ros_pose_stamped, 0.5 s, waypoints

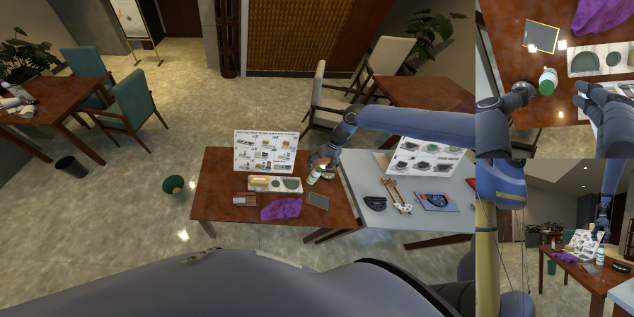R 689 -440 963, -1 -1 -100, 13 99 -1, 72, tips 0 -48 177, 15 46 178, -15 46 178. Base. Camera 131 -4 1741, 59 5 -80, 8 -100 -1
pose: {position: {x: 0.6891, y: -0.4398, z: 0.9631}, orientation: {x: -0.067, y: -0.998, z: 0.003, w: 0.004}}
gripper: {position: 0.0717}
thumb: {thumb_x: 0.0000, thumb_y: -0.0479, thumb_z: 0.1766}
index: {index_x: 0.0152, index_y: 0.0464, index_z: 0.1780}
middle: {middle_x: -0.0152, middle_y: 0.0462, middle_z: 0.1779}
base: {forward: 0.0000, left: 0.0000, turn_left: 0.000}

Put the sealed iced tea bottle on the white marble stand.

pose: {position: {x: 0.6927, y: -0.4625, z: 0.9559}, orientation: {x: -0.071, y: -0.997, z: 0.004, w: 0.001}}
gripper: {position: 0.0730}
thumb: {thumb_x: 0.0000, thumb_y: -0.0482, thumb_z: 0.1765}
index: {index_x: 0.0152, index_y: 0.0468, index_z: 0.1779}
middle: {middle_x: -0.0152, middle_y: 0.0465, middle_z: 0.1778}
